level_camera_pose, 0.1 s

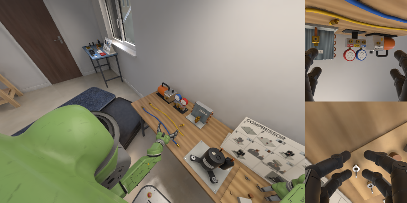R 657 778 55, 0 100 0, -99 0 -15, 20, tips 18 -16 147, 18 21 147, -18 17 146, -18 -16 146. L 118 702 422, 44 31 84, -89 1 46, 126, tips 18 71 147, 18 -71 147, -18 -71 147, -18 71 146. Base. Camera 825, 0 69 72, 100 0 0
R664695264500600500401500485020t500500500i500500500m500500500r500500500 L529676355544531584411501546126t500500500i500500500m500500500r500500500 B500500500

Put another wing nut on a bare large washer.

R664699264500600500401500486018t500498500i500496500m500499501 L529676355544531584411501546125
